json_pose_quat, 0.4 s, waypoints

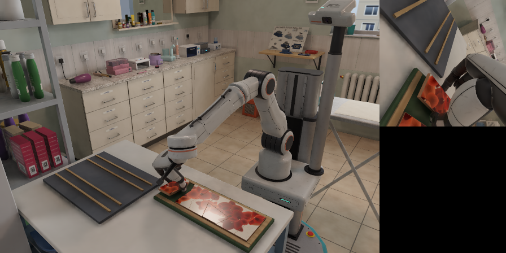R 544 -209 37, -39 5 -92, -15 -99 1, 34, tips 20 28 176, 21 103 178, 9 64 89, -14 61 80, -31 60 72. Base. Camera 1244 387 686, -73 -55 -41, -59 81 -2
{"arm": {"position": [0.544, -0.209, 0.037], "rotation": [0.012, -0.976, 0.076, 0.202], "gripper": 0.034, "thumb": [0.020, 0.028, 0.176], "index": [0.021, 0.103, 0.178], "middle": [0.009, 0.064, 0.089], "ring": [-0.014, 0.061, 0.080], "little": [-0.031, 0.060, 0.072]}, "base": [0.000, 0.000, 0.000]}

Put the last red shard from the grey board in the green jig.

{"arm": {"position": [0.543, -0.209, 0.036], "rotation": [0.012, -0.976, 0.076, 0.203], "gripper": 0.037, "thumb": [0.019, 0.026, 0.176], "index": [0.021, 0.105, 0.178], "ring": [-0.014, 0.062, 0.079], "little": [-0.030, 0.059, 0.073]}}
